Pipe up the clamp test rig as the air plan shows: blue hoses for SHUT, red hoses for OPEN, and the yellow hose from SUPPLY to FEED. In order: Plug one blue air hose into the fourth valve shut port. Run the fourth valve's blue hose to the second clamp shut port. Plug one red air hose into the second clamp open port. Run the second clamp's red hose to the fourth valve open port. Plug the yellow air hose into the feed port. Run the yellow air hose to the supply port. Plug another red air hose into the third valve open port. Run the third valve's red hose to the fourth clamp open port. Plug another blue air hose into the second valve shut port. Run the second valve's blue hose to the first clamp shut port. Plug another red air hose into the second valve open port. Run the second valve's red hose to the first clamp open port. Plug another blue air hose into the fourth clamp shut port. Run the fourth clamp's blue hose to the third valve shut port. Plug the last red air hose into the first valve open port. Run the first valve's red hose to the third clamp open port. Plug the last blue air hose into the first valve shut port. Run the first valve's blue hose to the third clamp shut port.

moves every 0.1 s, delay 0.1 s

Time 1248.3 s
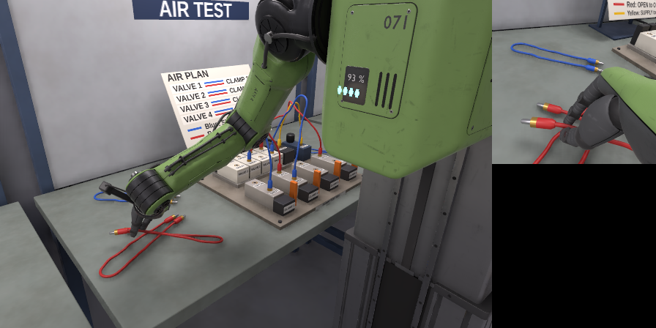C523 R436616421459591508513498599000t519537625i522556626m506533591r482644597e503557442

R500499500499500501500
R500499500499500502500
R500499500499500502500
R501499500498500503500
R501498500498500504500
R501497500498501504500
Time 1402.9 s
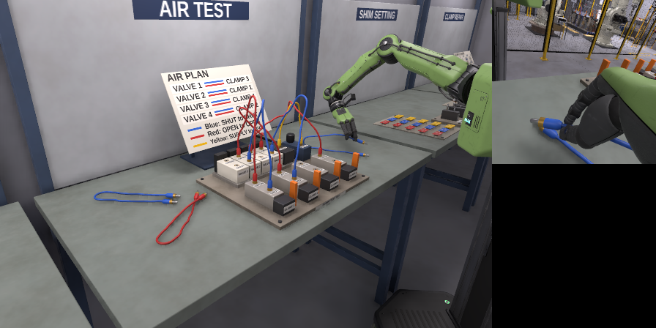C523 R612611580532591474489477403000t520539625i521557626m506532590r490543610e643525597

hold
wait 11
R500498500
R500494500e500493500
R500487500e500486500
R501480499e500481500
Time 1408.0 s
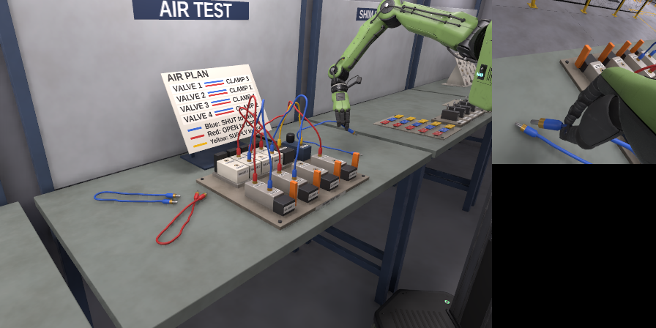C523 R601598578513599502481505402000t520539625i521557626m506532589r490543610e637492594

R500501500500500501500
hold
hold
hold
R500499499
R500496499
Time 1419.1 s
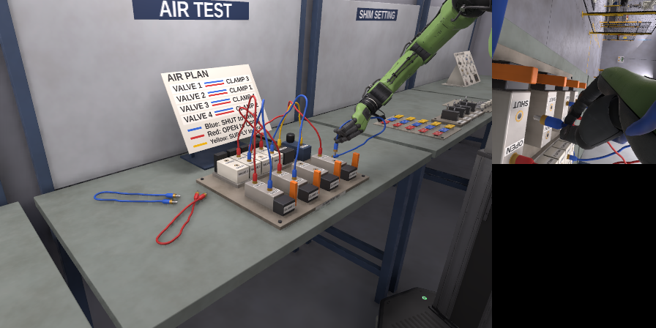C523 R580592524421561509490502401000t520539625i521557626m506532589r490543610e667525586

R500501498502505499500
R500502499502504499500
R500503500502504499500
R500503500501505499500
R500503500501505499500
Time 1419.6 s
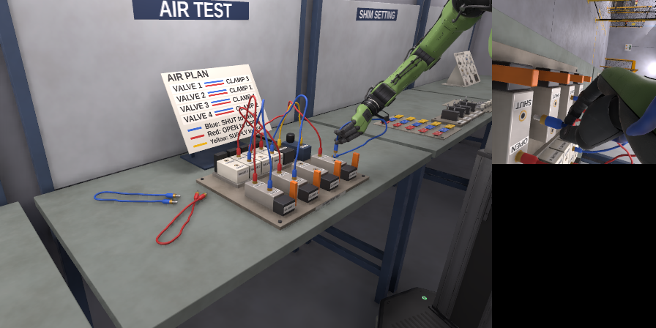C523 R580593524423562518481506402000t520539625i521557626m506532589r490543610e671530582

R500503500502504499500
R501503500502504499500
R500503499501504499500
R499503499501504499500
R499502499501503499500
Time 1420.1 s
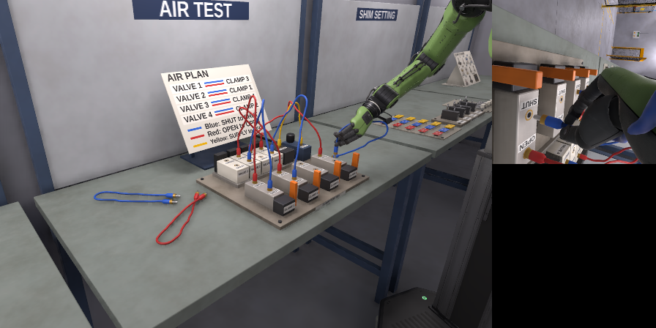C523 R580595524426563526474508404000t520539625i521557626m506532589r490543610e673535578

R500502499501502499500
R500502499501502499500
hold
hold
hold
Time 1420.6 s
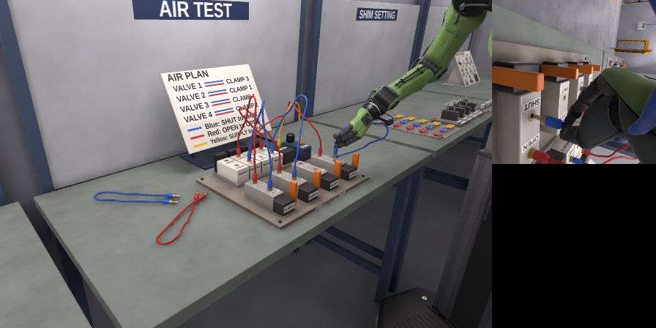C523 R580596524428563530469510405000t520539625i521557626m506532589r490543610e675538575

R500501500
R500503500500501500500
R500504499
R501503499500501500500
R501503500
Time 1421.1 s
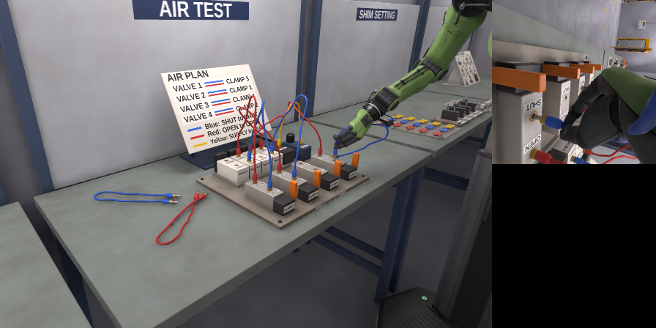C523 R580597524429563531469510406000t520539625i521557626m506532589r490543610e675540574

R500503500
R500502500
hold
hold
Rt501508497i500491496
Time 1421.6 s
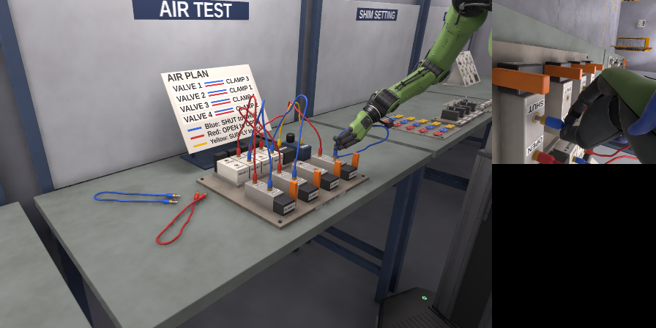C523 R580598524429563531468510406000t520539625i521557626m506532589r490543610e676541573

hold
hold
Ri499490496
hold
hold
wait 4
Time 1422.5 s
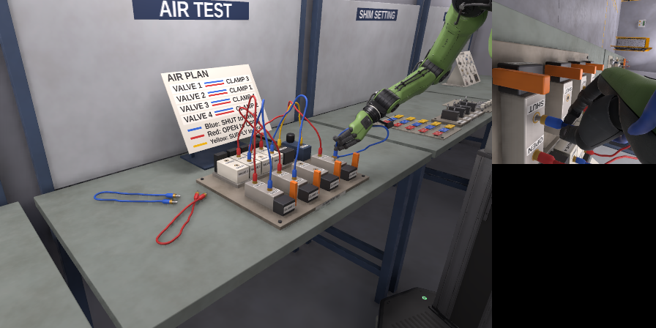C523 R580598524429563531468510406000t520539624i522557625m506532589r490542610e676540573

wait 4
R500501500
R500505500e500505500
R500509500e500508501
R500508501i498485494
Ri498485493
hold
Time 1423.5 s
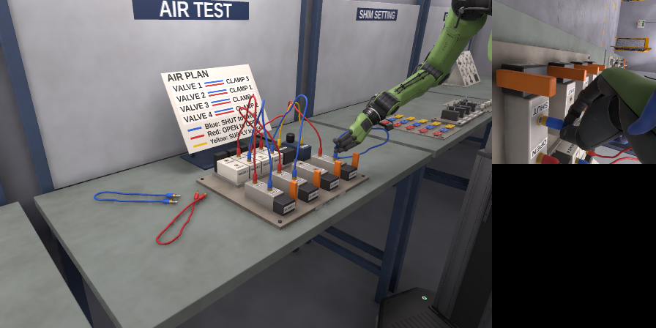C523 R580600524428563531468510406000t520539624i521557625m506532589r490542610e676543573

hold
R500503502
R501504502
hold
hold
hold
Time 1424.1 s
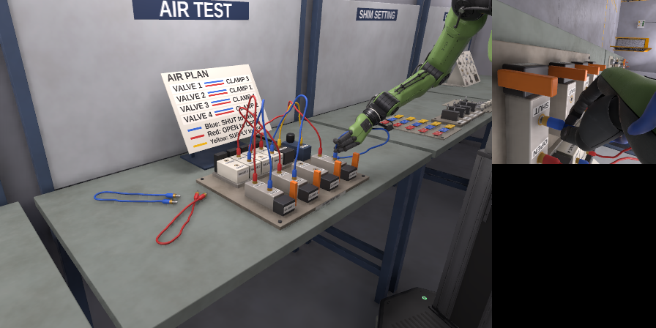C523 R580600524428563531468510406000t519539624i520557625m506532589r490542609e676543573

R500504502
R500506502e500503501
R500506502i500485494
hold
R500505503t503513496
Rt502510497i500485493
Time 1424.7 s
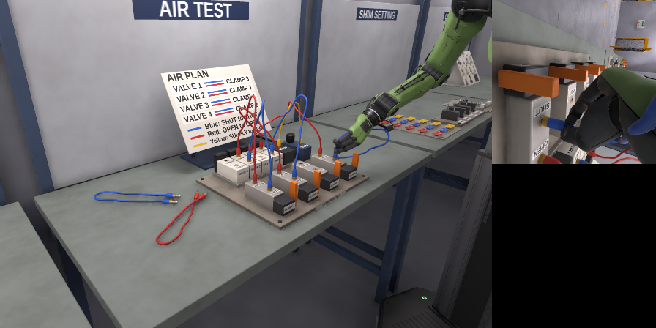C523 R580601524428563530468510406000t519538624i520556625m506532589r490541609e676544573

Rt502511497
Rt503518494
Rt504525490
R500506503t504528488
R501506502t503521492e500503501
